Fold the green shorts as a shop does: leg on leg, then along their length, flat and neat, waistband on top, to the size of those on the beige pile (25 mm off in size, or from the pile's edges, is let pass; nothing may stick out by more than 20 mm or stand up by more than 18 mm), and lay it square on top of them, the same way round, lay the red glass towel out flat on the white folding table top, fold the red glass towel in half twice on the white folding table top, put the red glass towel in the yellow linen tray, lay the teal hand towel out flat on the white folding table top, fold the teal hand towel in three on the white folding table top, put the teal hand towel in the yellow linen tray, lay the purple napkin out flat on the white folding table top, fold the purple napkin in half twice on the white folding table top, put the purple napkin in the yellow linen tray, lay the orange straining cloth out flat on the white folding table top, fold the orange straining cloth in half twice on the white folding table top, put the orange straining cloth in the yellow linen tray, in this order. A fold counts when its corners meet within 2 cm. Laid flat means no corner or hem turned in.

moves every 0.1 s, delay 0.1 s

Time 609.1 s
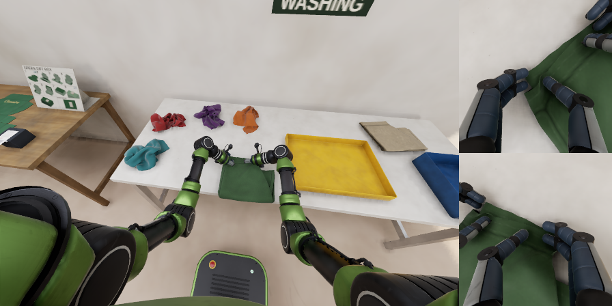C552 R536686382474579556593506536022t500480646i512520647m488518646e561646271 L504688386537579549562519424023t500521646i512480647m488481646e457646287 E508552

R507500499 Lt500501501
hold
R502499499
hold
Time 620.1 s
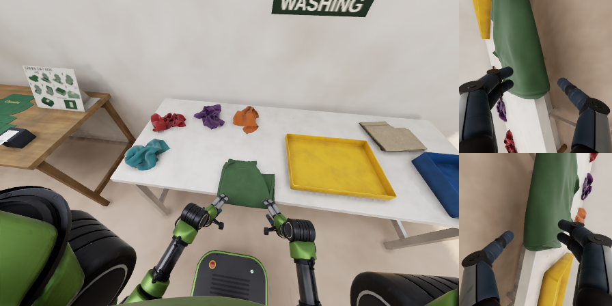C552 R548689310470557576479418553071t500455646i512544647m488543647e556646191 L495689317553557562462582457072t500545645i512457647m488456647e430647214 E508552

L500505500
hold
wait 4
R500500501
hold
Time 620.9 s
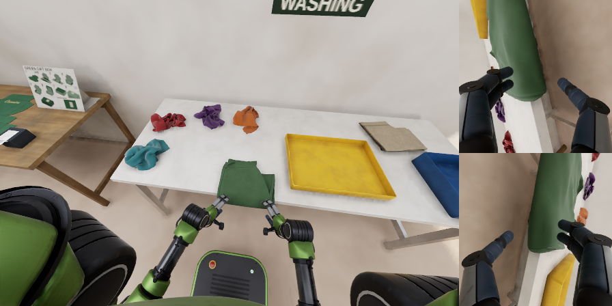C552 R548691310470557576479418553071t500455646i512544647m488543647e556646191 L495691317553557562462582457072t500545645i512457647m488456647e430647214 E508552

hold
hold
R500501502t500497500i500502500m500503500 L501501501t500502500i500497500m500498500
R500502503t500496500i500504500m500505500 L501502503t500504500i500495500m500496500
R499503506t500493500i500507500m500507500 L502504505t500507500i500493500m500493500
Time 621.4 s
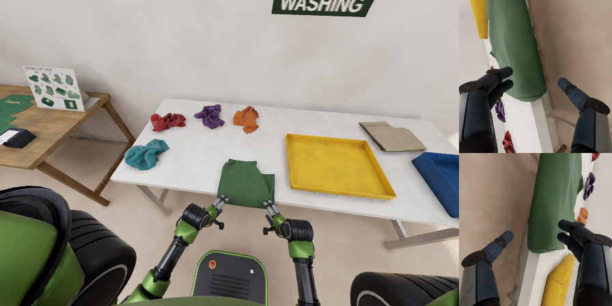C552 R548692310470557576479418553073t500454646i512544647m488544647e556646191 L496692317553557562462582457073t500546645i512456647m488456647e431647215 E508552

R498504508t500496500i500504500m500504500 L503505507499500500500t500503500i500496500m500496500
R497504509t500493500i500507500m500507500 L505505509t500506500i500493500m500493500
R497503510 L505503510
R497501511 L505502510
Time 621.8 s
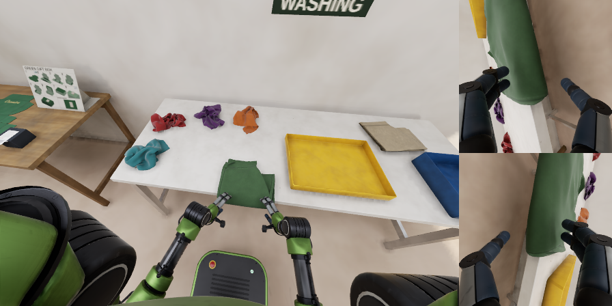C552 R547693313470557576479418553086t500447646i512551647m488551647e557647194 L497693320553558562462582456086t500552646i512449647m488449647e432648217 E508552

R498500511 L506500510t500502500
R497500510 L506500510
R497500510 L506500510
R497500510 L506500510
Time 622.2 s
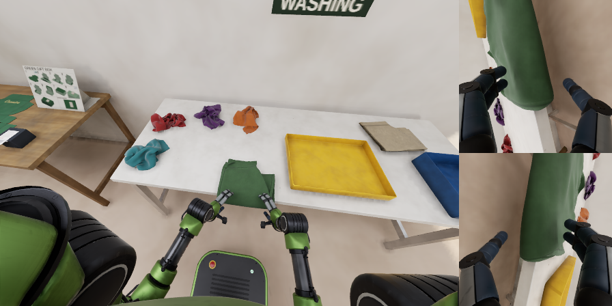C552 R547693317470557576479418553092t500445646i512554647m488554647e558649197 L499694323553558562462581456091t500555646i512446647m488446647e434650220 E508552

R497500511 L506500510
R497499511 L506499510
R496500511 L506499510
R496500510 L506500509
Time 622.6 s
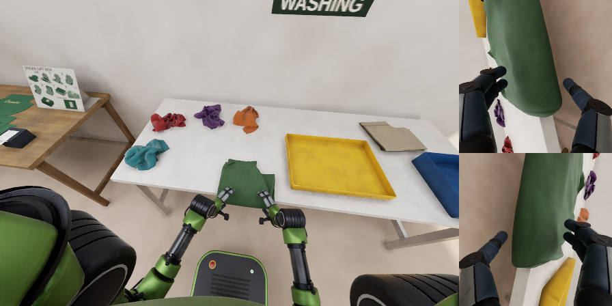C552 R546693321470557576479418553092t500445646i512554647m488554647e558650201 L501694327553558562462581456091t500555646i512446647m488446647e436651224 E508552

R496499511 L506500509
R496499510 L506500509
R497499510t500503500i500496500m500497500 L506499509t500496500i500504500m500504500
R497498508t500504500 L505497507i500503500m500503500
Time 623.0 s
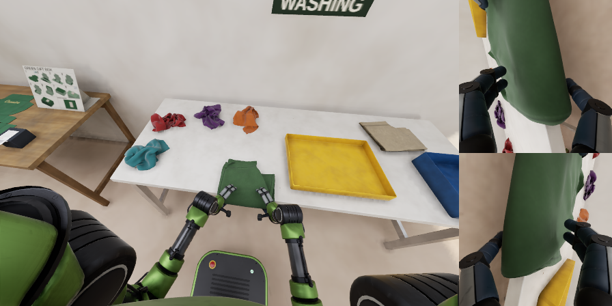C552 R544693325470557576479418553092t500445646i512554647m488554647e559651205 L503694330553558562462581456091t500555646i512446647m488446647e438652228 E508552

R498496505t500504500i500496500m500493500 L503495504t500486500i500510500m500511500
R499493501t500504500i500495500m500496500 L500492501t500495500i500505500m500505500
R500490498t500508500i500492500m500493500 L499490498t500493500i500508500m500508500
R501490495t500511500i500488500m500489500 L497489496t500495500i500510500m500505500
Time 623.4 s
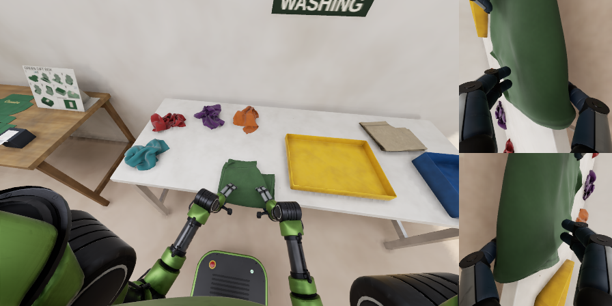C552 R544692326470557576479418553082t500449646i512549647m488548647e559652207 L504692332553558562462581456075t500546646i512453647m488454647e439653230 E508552

R502491494t500511500i500488500m500489500 L497490495t500491500i500508500m500509500
R503493493t500512500i500488500m500489500 L496492495t500488500i500512500m500512500
R503496493t500512500i500488500m500488500 L495495494t500488500i500512500m500512500
R503500493t500512500i500488500m500488500 L495499494t500488500i500512500m500512500
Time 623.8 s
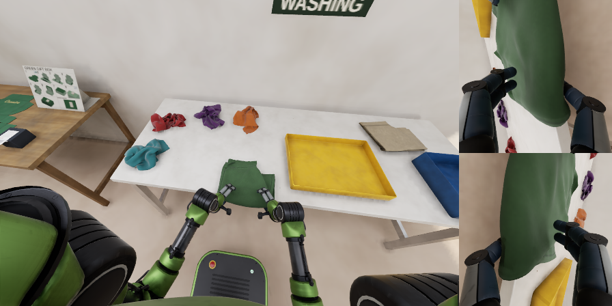C552 R544689325470557576479418553057t500462646i512535647m488537647e559652206 L503689330553558562462581456056t500537646i512464647m488464647e439653229 E508552

R503503493t500512500i500488500m500487500 L495502493t500488500i500512500m500512500
R502505493t500513500i500487500m500487500 L495505494t500487500i500513500m500512500
R502507493t500506500i500494500m500494500 L495507494t500494500i500506500m500505500
R502507494t500506500i500494500m500493500 L496508495t500494500i500506500m500505500
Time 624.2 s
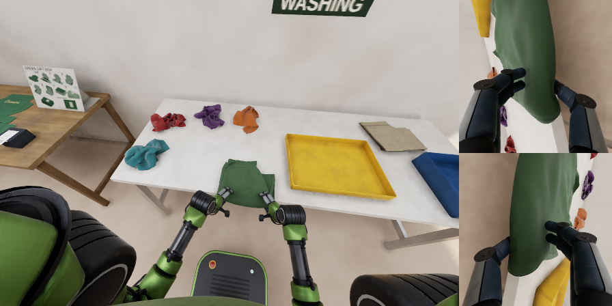C552 R545690322470557576479418553028t500477646i512521647m488522647e558651204 L501690328553558562462581456028t500523646i512478647m488477647e437652226 E508552

R501506495t500506500i500494500m500493500 L498507496t500494500i500506500m500505500
R501504497
Rt500506499i500494499m500493499 Lt500494500i500506500m500506500
Rt500506500i500494500m500492499 Lt500494499i500507499m500506499
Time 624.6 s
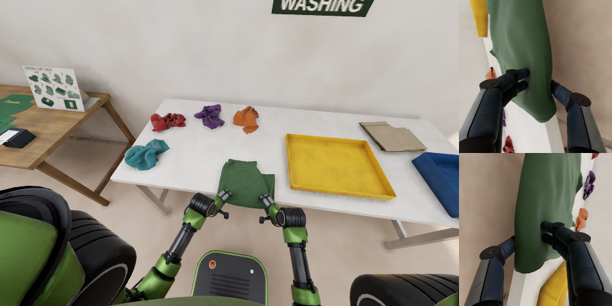C552 R546692321470557576479418553017t500483646i512516647m488517648e558650202 L500692327553558562462581456018t500517646i512483647m488481647e437651225 E508552

Rt500506500i500494500m500492499 Lt500494499i500507499m500506499
Rt500506500i500494500 Lt500494499i500507499m500506499
Rt500507500i500492499m500496499 Lt500494500i500507499m500506500
Rt500508499i500491498 Li500505499
Rt500514493i500486494m500486494 Lt500499499i500503498m500507499
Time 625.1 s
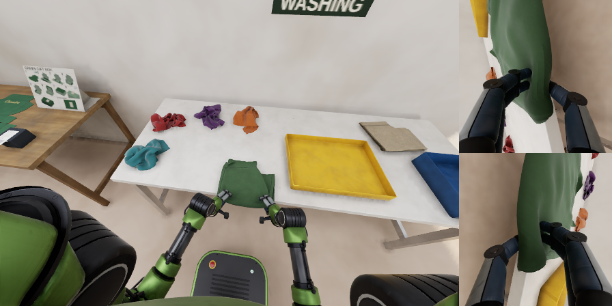C552 R546692321470557576479418553010t500487647i512514649m488515648e558650202 L501692327553558562462582456010t500512646i512486648m488485647e437651225 E508552

Rt500525485i500476489m500475489 Lt500500499m500509499
R500501500t500533478i500469483m500468484 Lt500490496i500510496m500509496
Rt500531480i500469484 Lt500477489i500519492m500518492
Lt500468481i500527487m500526486
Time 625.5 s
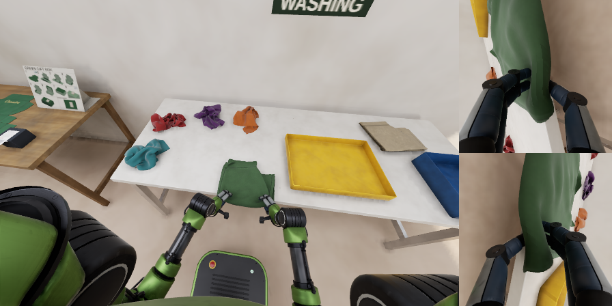C552 R546692321470556577480417553005t500491645i512513648m488514648e558650202 L501692328553558562462582456009t500513646i512486647m488487648e437651225 E508552

Lt500469480i500529486m500528485
L499502499
L499503499499500500500
hold
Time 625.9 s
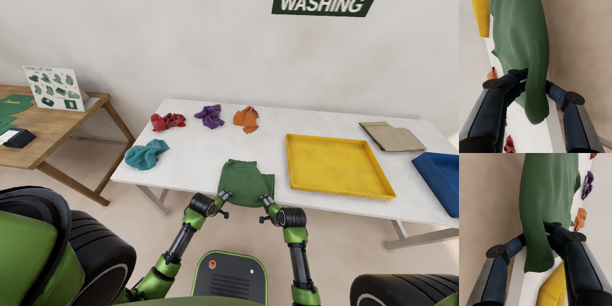C552 R544694325468556576479417552005t500492645i512513648m488514648e558653206 L499694331553557563463582456004t500507644i512486647m488487647e436654227 E508552

hold
L499502499
R500498499e501495500 L499498499e500495500
R500490499e501488500 L499491499e500488500
R500481499e501480500 L499481499e500480501
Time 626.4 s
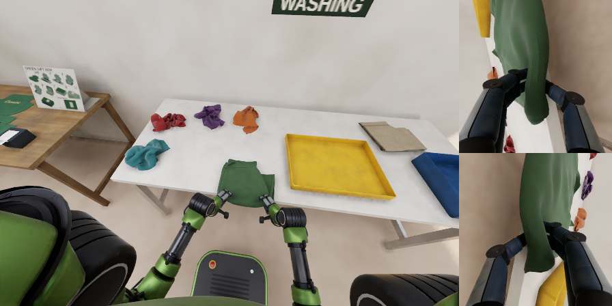C552 R546691322470556577480417552004t500492645i512513648m488513648e558650202 L501691328554557562463582457003t500507644i512486647m488487647e437651225 E508552

R501473499t500529481e501476501 L499472499t500472482m500527486e500476501
R501469499e500474501 L500469499e500474501
R501470499e500474500 L500470499e500474501
R501472499e500474500 L499473499e500474500
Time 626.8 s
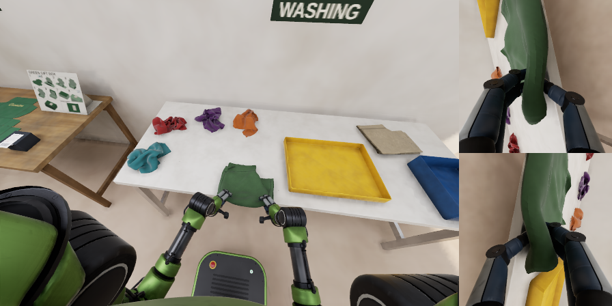C552 R542690326468557576479418553003t500492644i512512648m488513648e556651207 L496690332553558562463582455002t500507644i512487647m488487647e434652229 E508552

R501473500e500474500 L499474500e500474500
R500477500e500474500 L499478500e500474500
R500484500e501479500 L499485500e500478500
hold
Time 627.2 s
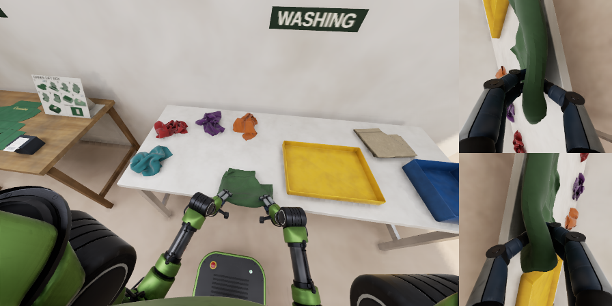C552 R544694323469557576479418553003t500492644i512512648m488513648e558654204 L498694329553558562463582455002t500507644i512487647m488487647e436655226 E508552

hold
hold
hold
R501493502500502502500 L500492501499498498500
R501486505499504504500 L500485504498496496500
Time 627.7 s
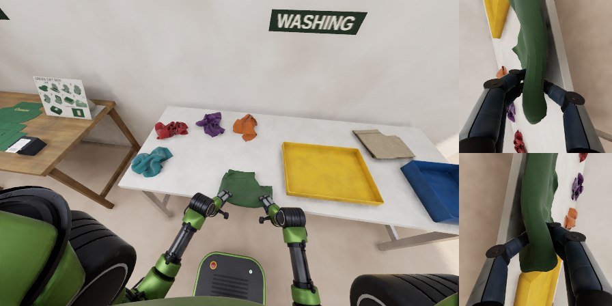C552 R542694324468557576479418553003t500492644i512512648m488513648e556652205 L497694330553558562463582455002t500507644i512487647m488487647e434653226 E508552

R502476509498506507500 L501476509496493493500
R503469513497508510500 L501470513494492491500
R504466516496509512500 L501467516493491490500
R504465519497509513500 L501466518494491490500
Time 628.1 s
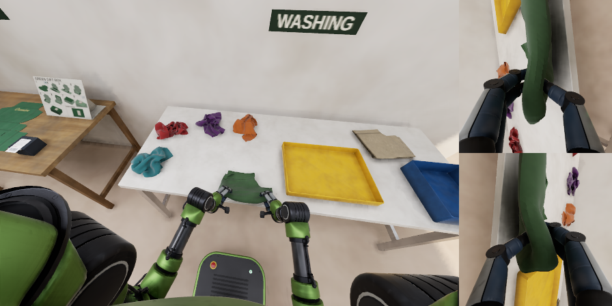C552 R542686328469556577491418557003t500492644i512512648m488513648e556653209 L497686333553557563474582448002t500506644i512487647m488487647e437654228 E508552

R504466521499507511500 L501467519496493491500
R503467522500505509500 L501468521498495492500
R503469524502504507500 L502469523500496492500
R503470525502503506500 L502470525500496493500
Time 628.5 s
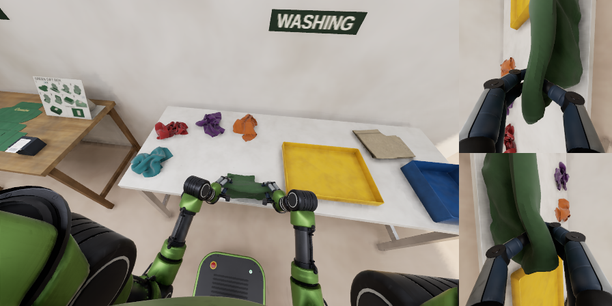C552 R543675335468554578506419558003t500493644i512512648m488513648e555655218 L498674340553554565488581443002t500506644i512487647m488487647e441656235 E508552

R503472527503503506500 L502472527500497493500
R503473528502503506500 L502473528501497494500
R504474528502503506500 L502474528501497494500
R504474528502503506500 L502474529501497494500
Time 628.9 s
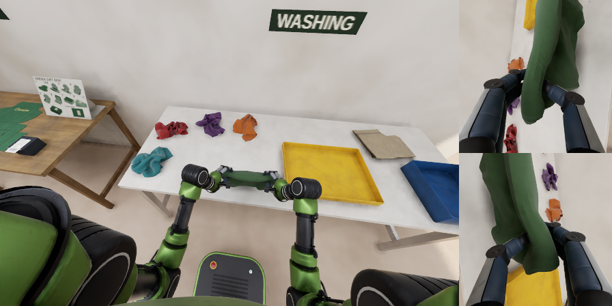C552 R544665345467550580514418556003t500493644i512512648m488513648e555657229 L499665350555550567496582443002t500506643i512487647m488487647e445657245 E508552

R504475528 L502475530500498495500
R504475529501502503500 L503475530
R504476531501501502500 L503476531500499498500
R504477531500501502500 L503478531499499498500
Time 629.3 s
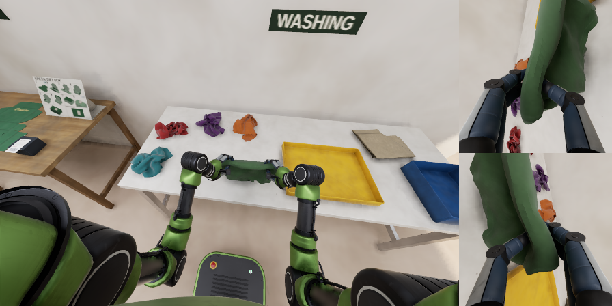C552 R546657355467547582519418554003t500493644i512512648m488513648e557657242 L500656361556547568502582443002t500506643i512487647m488487647e448657257 E508552

R503478532500501502500 L502479532499498498500
R503479532500501502500 L502479532
R503480533501502502500 L502480532500499498500
R504481534500501502500 L503481533500499498500
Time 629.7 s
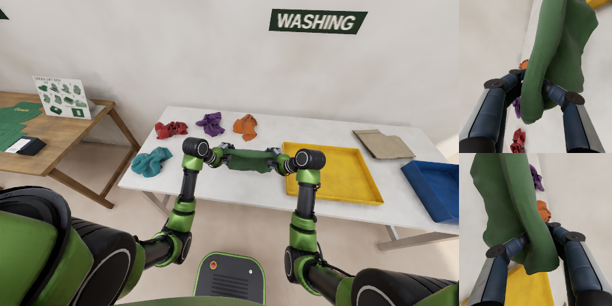C552 R547649367467546582521419554003t500493644i512512648m488513648e559654255 L501649372556546569505581442002t500506643i512487647m488487647e451654270 E508552

R504482534 L503482534
R504483534 L503483534
R504484534 L502484534
R504484534500501500500 L502485534499500501500
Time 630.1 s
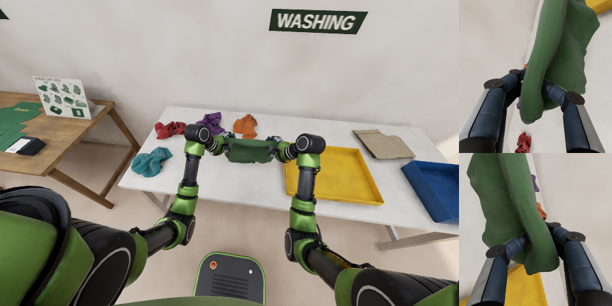C552 R548644379466546582523419555003t500493644i512512648m488513648e561650268 L502643384557545569506581441002t500506643i512487647m488487647e454650283 E508552

R504485535 L502486535
R504487534 L502487534
R504490529 L502490529
R503493522499500500500 L501492522
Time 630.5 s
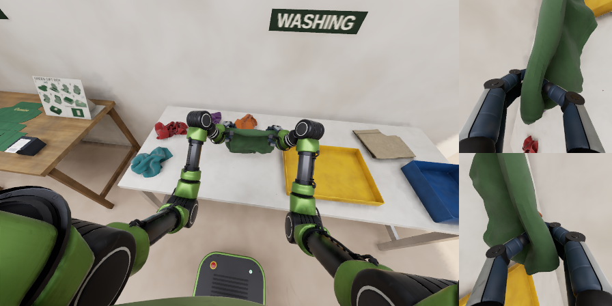C552 R549639391467546582523420555003t500493644i512512648m488513648e562644280 L503639397556547568505580441002t500506643i512487647m488487647e456644295 E508552

R502495512 L500495513
hold
hold
hold
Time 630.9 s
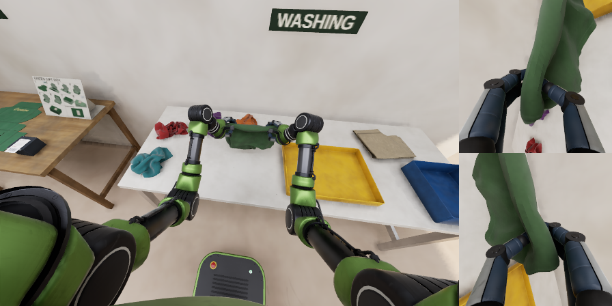C552 R549638396466547582523420556003t500493644i512512648m488513648e563641286 L503638401556547568505580440002t500506643i512487647m488487647e456641300 E508552

hold
hold
hold
hold
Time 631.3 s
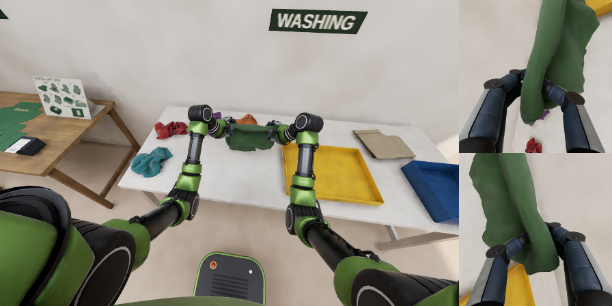C552 R549638396466547582523420556003t500493644i512512648m488513648e563641286 L503638401556547568505580441002t500506643i512487647m488487647e457641300 E508552

hold
hold
hold
hold
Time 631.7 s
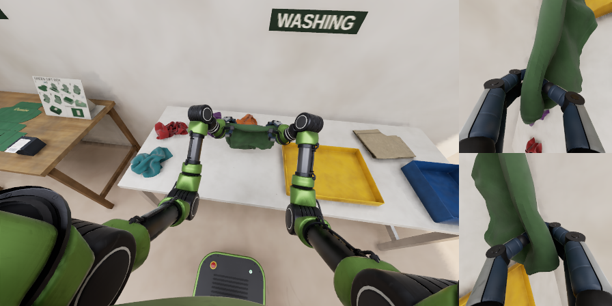C552 R549638396466547582523420556003t500493644i512512648m488513648e563641286 L503638401556547568505580441002t500506643i512487647m488487647e457641300 E508552

hold
hold
hold
hold
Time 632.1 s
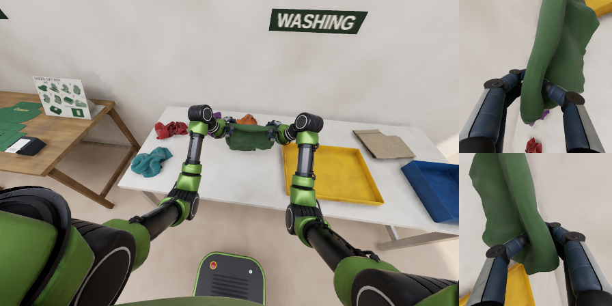C552 R549638396466547582523420556003t500493644i512512648m488513648e563641286 L503638401556547568505580441002t500506643i512487647m488487647e457641300 E508552

hold
hold
hold
hold
